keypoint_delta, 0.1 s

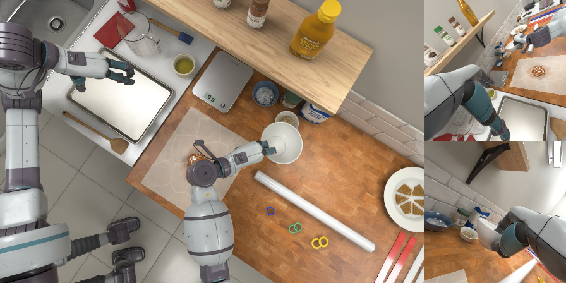R 172 964 115, 54 82 17, 79 -57 25, 1, tips 21 51 152, 29 70 154, 6 73 154. L -311 781 290, 0 100 0, -98 0 -21, 119, tips 21 14 152, 30 -130 154, 6 -130 154. Camera 1988, 0 99 15, 100 0 0

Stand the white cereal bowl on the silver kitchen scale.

R476502515505493514496498514t503525489i500480492m501489495 L500500500
